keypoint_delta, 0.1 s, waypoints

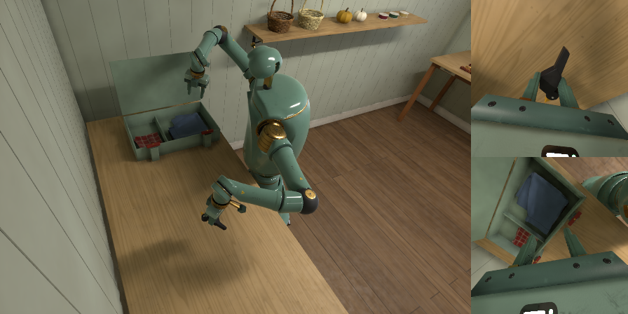R -126 786 1228, -8 99 15, 97 11 -22, 55. L 9 948 608, -12 99 6, -50 -1 -86, 35. Base. Camera 1103, 7 70 71, 100 -10 0

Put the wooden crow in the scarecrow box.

R500501499 L499488508508501514492501487 B499500500
